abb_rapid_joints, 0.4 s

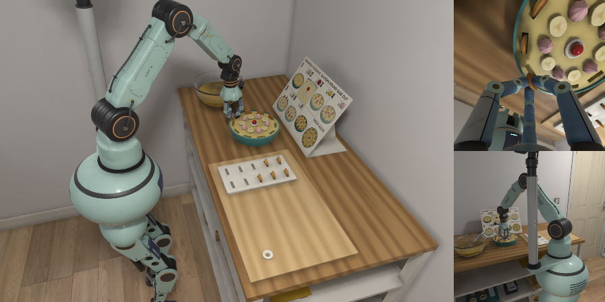R joints -27 34 100 -5 40 111, 464 233 96, 4 -1 -100, 18 -98 2, 8, tips 0 -11 146, 11 7 147, -10 6 146. Torso joints 320. Base. Camera 104 -980 921, 21 74 -63, 96 -27 0
MoveAbsJ [-27.3,34.3,100.3,-5.3,40.2,110.6], vmax, fine, tool0;
g_MoveTo 7.9;
Set_thumb [0.0,-11.0,146.0];
Set_index [11.5,6.7,147.1];
Set_middle [-10.0,5.7,145.6];
Set_torso [319.6];
Set_base [0.0,0.0,0.0];

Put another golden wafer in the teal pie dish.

MoveAbsJ [-27.2,34.9,100.5,-5.4,39.4,110.6], vmax, fine, tool0;
g_MoveTo 0.0;
Set_thumb [0.0,-6.6,144.2];
Set_index [4.0,0.1,142.9];
Set_middle [-7.0,7.5,144.6];
Set_base [0.0,-0.2,0.0];
